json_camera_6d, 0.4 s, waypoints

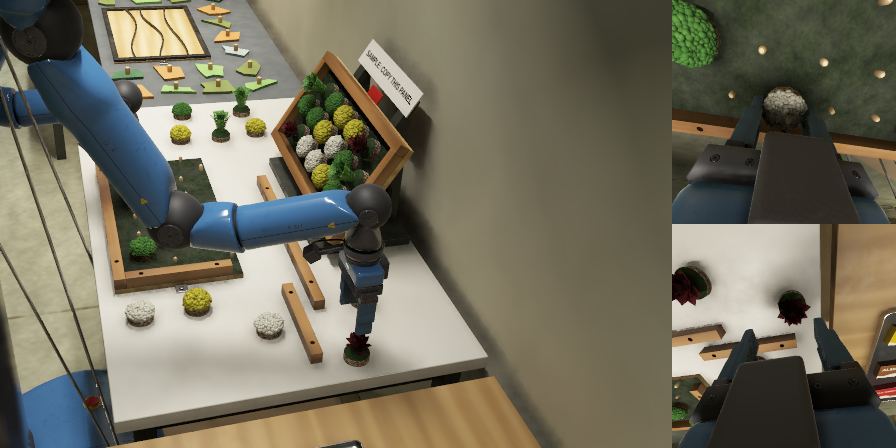R 35 157 1453, -8 83 55, 31 55 -78, 74. L -458 -77 1829, -8 83 55, 31 55 -78, 52. Base. Camera 1027, 8 -83 -55
{"right": {"position": [0.035, 0.157, 1.453], "rotation": [0.948, -0.109, 0.300, 0.309, 0.550, -0.776], "gripper": 0.074}, "left": {"position": [-0.458, -0.077, 1.829], "rotation": [0.949, -0.109, 0.297, 0.307, 0.548, -0.778], "gripper": 0.052}, "base": [0.000, 0.000, 0.000]}

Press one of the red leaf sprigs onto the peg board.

{"right": {"position": [0.050, 0.172, 1.447], "rotation": [0.949, -0.111, 0.296, 0.307, 0.549, -0.778], "gripper": 0.074}, "left": {"position": [-0.459, -0.072, 1.832], "rotation": [0.947, -0.115, 0.299, 0.312, 0.548, -0.776], "gripper": 0.039}, "base": [0.000, 0.000, 0.000]}
